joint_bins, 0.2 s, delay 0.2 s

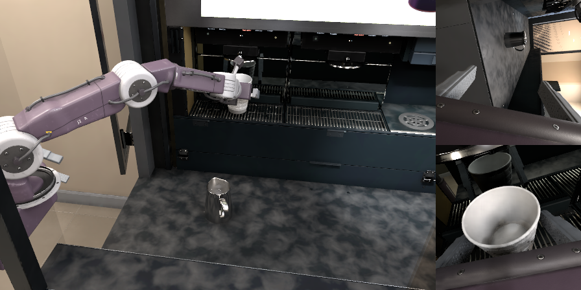R joints 49 68 44 70 40 90, 633 -602 273, 86 -7 -50, -9 -100 0, 110. L joints -8 71 119 98 76 59, 318 -102 135, -5 -96 -26, -36 -23 91, 110. Torso joints 810. Camera -543 -725 857, 82 14 -56, 16 -99 -1

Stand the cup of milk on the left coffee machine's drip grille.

128 127 129 129 128 127 254 128 128 128 128 128 128 255 128
